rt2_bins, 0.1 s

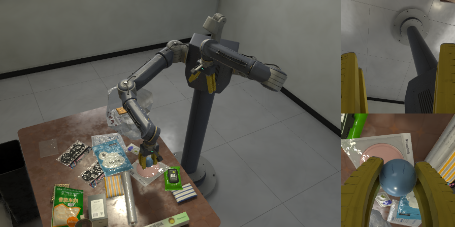R 705 -186 156, 1 0 -100, 72 -70 1, 47. L 366 -3 503, 0 0 -100, -45 -89 0, 110. Camera 1722 84 1456, -74 -13 -66, -25 96 9

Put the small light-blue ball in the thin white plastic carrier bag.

0 115 120 137 128 128 142 158 128 128 128 128 128 128 0
